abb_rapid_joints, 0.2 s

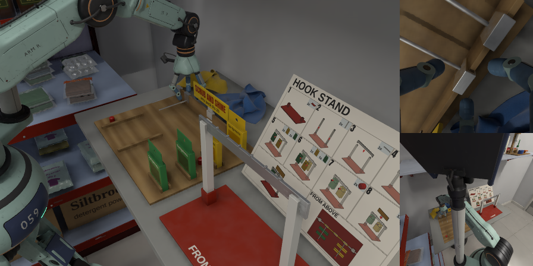R joints -61 61 55 -8 60 19, 297 590 59, 0 0 -100, 69 72 -1, 54, tips 0 -35 146, 31 17 146, -30 18 146. Torso joints 280. Base. Camera 641 -471 672, -23 78 -58, 97 25 -4
MoveAbsJ [-61.4,61.1,55.4,-7.5,60.4,18.9], vmax, fine, tool0;
g_MoveTo 54.0;
Set_thumb [0.0,-34.9,146.3];
Set_index [30.5,17.4,146.5];
Set_middle [-30.0,18.0,146.2];
Set_torso [280.0];
Set_base [0.0,0.0,0.0];

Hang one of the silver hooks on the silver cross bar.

g_MoveTo 44.0;
Set_thumb [0.0,-29.9,149.3];
Set_index [25.5,15.4,148.5];
Set_middle [-26.0,15.0,148.2];
Set_base [-0.1,0.0,0.0];
